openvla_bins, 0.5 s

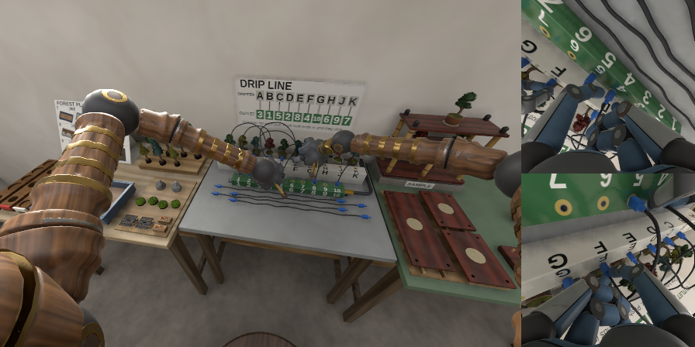R 177 -74 957, -41 13 90, -42 -91 -5, 0, tips 0 33 125, 11 4 177, 0 -27 67, -11 4 178. L 47 8 922, 14 6 99, -14 99 -4, 0, tips 0 -33 125, 23 0 179, 0 27 67, -22 0 178. Base. Camera 701, 0 -73 -68

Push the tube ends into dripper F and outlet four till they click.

128 128 128 128 128 128 0 128 127 127 139 129 130 128 128 128 117 129 130 128 128 128 128 128 128 0 128 128 128 128 128 128 128 128 128 128 128 128 128 128 128
